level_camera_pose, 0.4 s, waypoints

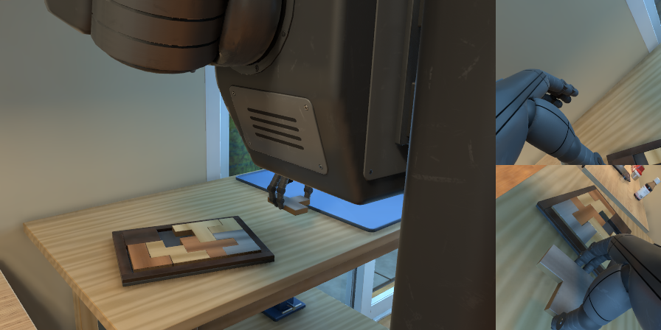R 97 333 916, 1 100 0, -85 1 -53, 58, tips 12 4 105, 20 75 105, 5 75 105, -8 35 48, -18 34 44. L -124 60 867, 0 100 0, 57 0 -82, 81, tips 13 10 103, 18 -89 104, 3 -90 105, -11 -90 102, -24 -88 86. Base. Camera 1204, 0 27 96, 100 -1 0
R524583479501600500415501447058t500500500i500500500m500500500r500500500l500500500 L469515467500600500557500418081t500500500i500500500m500500500r500500500l500500500 B500500500

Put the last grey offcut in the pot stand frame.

R489583465500600500409500458044t501516499i500491500m500493499l500501499
